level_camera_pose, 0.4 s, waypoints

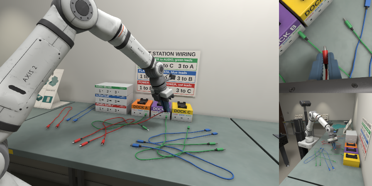R 148 223 708, 36 90 25, 57 0 -82, 9. Base. Camera 324, 1 20 98, 100 -4 0
R537556427536590525557500418009 B500500500

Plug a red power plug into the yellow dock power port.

R549564436520590539588501453000
